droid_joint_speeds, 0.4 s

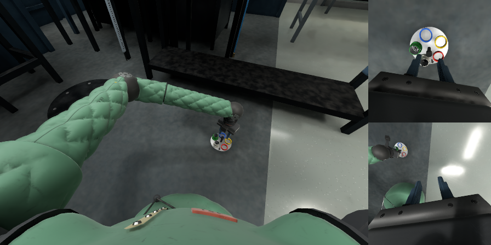R joints 115 92 -87 129 -72 111 -135, 462 -514 615, 0 1 -100, -8 -100 -1, 41. L joints 74 3 -106 92 72 -74 48, 596 -242 104, 0 0 -100, -71 -70 0, 41. Torso joints 73. Base. Head 0 52. Camera 128 -2 827, 61 0 -79, 0 -100 0

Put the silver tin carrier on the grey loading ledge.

[0.00, 0.00, 0.00, 0.00, 0.00, 0.00, 0.00, 0.63, -0.06, -0.01, -0.03, -0.08, -0.04, 0.04, -0.04, 0.63, 0.000, 0.000, 0.000, 0.000, 0.00, 0.00]
